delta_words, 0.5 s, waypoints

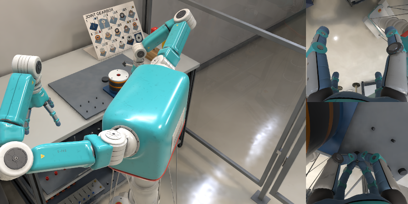R -23 1053 1433, 0 100 0, 89 0 45, 8, tips 0 -9 122, 9 0 122, 0 12 122, -12 0 122. L -351 744 777, 0 100 0, 33 0 94, 126, tips 0 73 123, 73 0 123, 0 -73 123, -73 0 123. Base. Camera 1947, 4 64 77, 100 -6 0

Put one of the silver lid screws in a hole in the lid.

R left 8 up 113 away 1 close 8t500502499i498500498m500496498r505500498 B500500500
